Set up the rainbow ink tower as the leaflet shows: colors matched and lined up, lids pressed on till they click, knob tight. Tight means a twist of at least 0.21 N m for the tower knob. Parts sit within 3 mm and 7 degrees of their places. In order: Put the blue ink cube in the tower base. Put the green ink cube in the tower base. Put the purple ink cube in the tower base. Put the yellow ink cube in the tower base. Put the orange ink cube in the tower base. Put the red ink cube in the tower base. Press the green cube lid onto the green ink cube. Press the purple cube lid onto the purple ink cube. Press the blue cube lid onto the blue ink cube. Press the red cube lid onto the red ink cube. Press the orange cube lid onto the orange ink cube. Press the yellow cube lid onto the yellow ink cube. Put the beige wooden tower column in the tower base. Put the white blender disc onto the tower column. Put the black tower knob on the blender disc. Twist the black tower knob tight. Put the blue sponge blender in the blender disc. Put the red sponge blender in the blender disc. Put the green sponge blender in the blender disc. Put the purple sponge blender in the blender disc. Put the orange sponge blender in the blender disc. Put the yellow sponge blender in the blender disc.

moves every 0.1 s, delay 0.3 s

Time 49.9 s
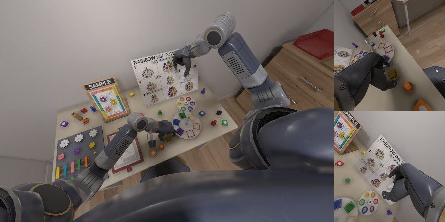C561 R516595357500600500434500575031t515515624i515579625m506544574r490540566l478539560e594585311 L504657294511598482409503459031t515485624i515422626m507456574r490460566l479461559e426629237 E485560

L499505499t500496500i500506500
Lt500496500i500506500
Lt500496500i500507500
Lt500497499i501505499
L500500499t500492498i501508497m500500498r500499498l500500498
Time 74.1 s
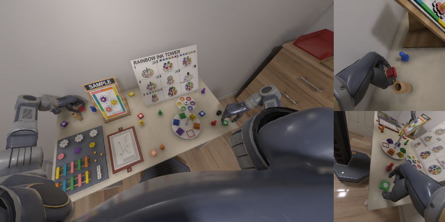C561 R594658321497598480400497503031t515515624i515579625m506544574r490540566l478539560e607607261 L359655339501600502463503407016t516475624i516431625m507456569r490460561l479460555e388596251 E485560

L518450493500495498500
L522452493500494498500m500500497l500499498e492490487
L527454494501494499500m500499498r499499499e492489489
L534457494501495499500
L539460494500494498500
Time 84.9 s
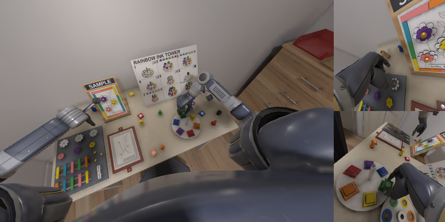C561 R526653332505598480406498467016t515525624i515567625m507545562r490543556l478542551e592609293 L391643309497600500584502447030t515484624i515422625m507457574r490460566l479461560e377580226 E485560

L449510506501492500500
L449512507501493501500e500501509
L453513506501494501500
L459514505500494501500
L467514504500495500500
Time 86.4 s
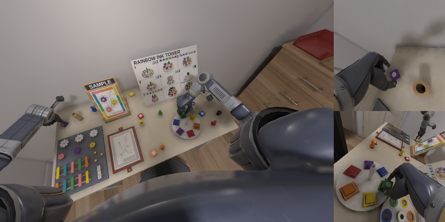C561 R526654332505598480406498467016t515525624i515567625m507545562r490543556l478542551e592609293 L338658314498600501595503470030t515484624i515422625m507457574r490460566l479461560e378583231 E485560

R502500500 L502499500
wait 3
R501503498499500502500
R502507498498500503500
R502509499
R501508499
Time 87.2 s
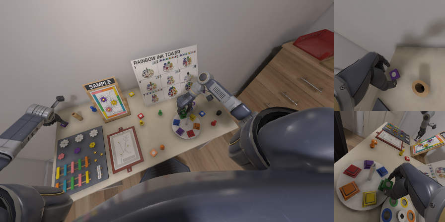C561 R526654332505598480406498467016t515525624i515567625m507545562r490543556l478542551e592609293 L338658314497600501595503470030t515484624i515422625m507457574r490460566l479461560e378583231 E485560

R501505499
Rt500518495
R501503500
hold
Rt500513497i502487497 L501500499t500496500i500504500
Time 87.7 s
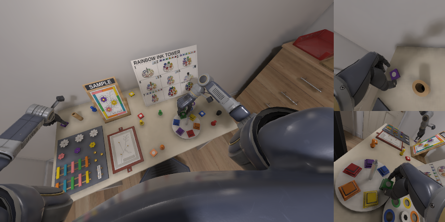C561 R526657331502597478406494467016t515525624i515567625m507545562r490543556l478542551e592610292 L338658315497600501595503470030t515484624i515422625m507457574r490460566l479461560e378583232 E485560

Rt500504499i501495499 L500506498t500495500i500505500
R501503499t500499500i500501500 L498513497i500505500
Rt500497500i500502500 L499513498t500496500i500505500
R500501500t500496500i500503500 L500509499t500497500i500505500
Rt500496500i500503500 L501504499t500497500i500505500
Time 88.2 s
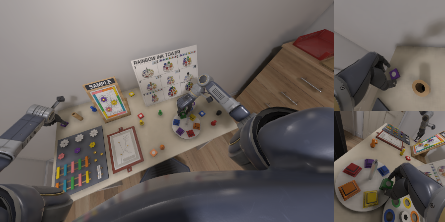C561 R526657332502597478406494467016t515525624i515568625m507545562r490543556l478542551e591610292 L338659314498600501595503470026t515481624i515425625m507457574r490460566l479461560e378584232 E485560

Rt500493500i500508500m500499505r500498504l500499502 L501501499t500497500i500505500
Rm500499506r500499504l501498505 Lt500496500i500505500
Rm500501507r500498507l500499504 Lt500498500i500504499
Ri500501500m500500506 Lt500491498i501510497m500500498r500500498l500499498
Rm500500505r500500503l500500502 Lt501485496i502515495m500500497r500500497l501500497
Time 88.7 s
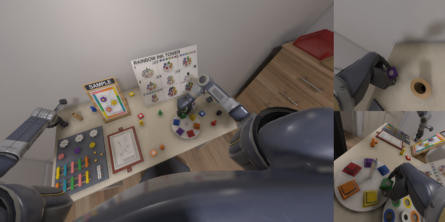C561 R526658332502597478406495467025t515520624i515574625m507544563r490542557l478541552e591610292 L337664314497600501595503470018t515477624i515431626m507457574r490460566l479461560e379586232 E485560

R501498499m500499504r500500502 Lt501483496i502516496m500500497l501500497
R501490499r500500502 Lt501482496m500500497r500500497l501499497
R500483500501503501500r500500502l501500502 L501498499m500500497r500500497l501500497
R499481503502509501500r500500502 L504492499500501500500i503516495m500500497r500500497l500500498
R499482506503515500500 L510485498500503500500m500500497r500500497l500500498
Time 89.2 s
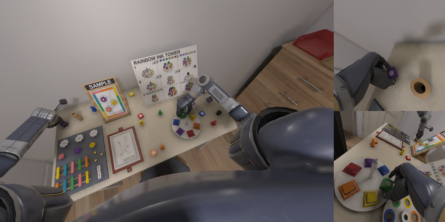C561 R526658331502597478406495467030t515516624i515578625m507544573r490541564l478540557e591610292 L337664314498600501595502470016t515477624i515434625m507457572r490460563l479461557e379586232 E485560

R500486510503517500500l500499501 L524483495500506500500e496492486
R500491513503518500500 L538484493500509500500m500500497r500499497l500499498e496492482
R499494514503518499500 L548488492500512500500e498495481
R499494513503517499500 L552490492500514500500m500500497l500499498e500498482
R499493513504517499500 L553492493500515500500m500499498r499499499e500498485
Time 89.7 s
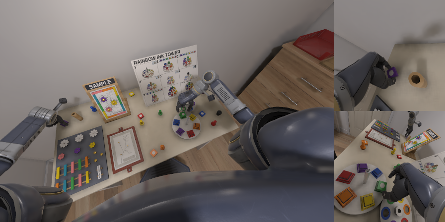C561 R526649335498598482401495486030t515516624i515578625m507544574r490540566l479540559e594611288 L343659313498600501594502465016t515476624i516434625m507456567r490460559l479460554e378584228 E485560

R498493512504518499500 L554493493500516500500e500498489
R497493512503518499500e501502495 L554494493500516499500e500498491
R496494512503517498500 L555494492500517499500t502483495m500499499r500499499l500499499e500497494
R495493511503517498500 L555494492500517500500
R493493510503517498500 L554494493500518500500
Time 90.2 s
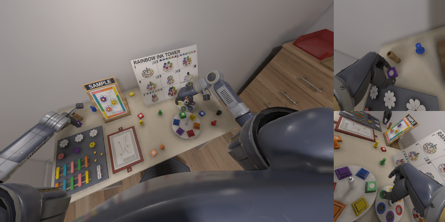C561 R524645343494599489402497520030t515516624i515578625m507544574r490540566l478539559e594613284 L370653310497600502581503442016t515476624i516434625m507456564r490458557l478459551e378582218 E485560

R493492511503518497500 L556496494499518499500e500502507
R493492511502518497500 L557497496499518499500e499502514
R493492512502517498500 L557497498500519500500e500504519
R492493513502517498500 L556497499500519500500e501506522
R492497512502515498500 L555498498500518499500e502506525
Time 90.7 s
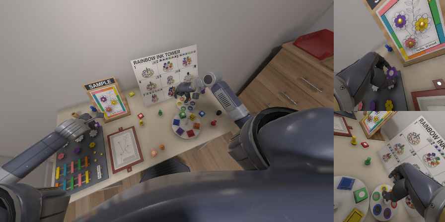C561 R521641350496600496414499551030t515516624i515578625m507544574r490540566l478539559e593614284 L401651307498600502558503419017t515476624i516434625m507455563r490458556l478458550e378582217 E485560

R494500509502512498500 L553498498500518499500
R497501504501507499500 L552498497500519500500
L553499496500519500500
R500500499 L554499496500519499500e510508535
L555498497500518499500e513508539
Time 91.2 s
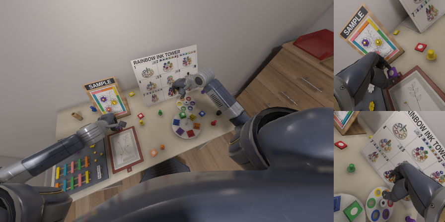C561 R517639357499600500432500574030t515516624i515578625m507544574r490540566l478539559e589614288 L431649307499600502526503404017t515476624i516434625m507455563r490458556l478458550e379585230 E485560

L555497497500518500500e517510540
L554496496500518500500e521510540
L554496496500518500500e524510539
L555497497500517499500e528509539
L555498497501516499500e532508538
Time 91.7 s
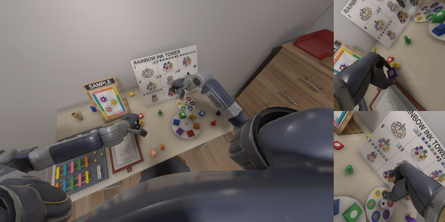C561 R516639357500600500434500575030t515516624i515578625m507544574r490540566l478539559e588615288 L461649306500600502491502400017t515476624i516434625m507455563r490458556l478458550e385591250 E485560

L555499497501516499500e535507536
L556499498500516499500e539506533
R500499499 L555499498500515500500e541504531
L551501496500513500500e540502526
L546503495501511499500e536502519
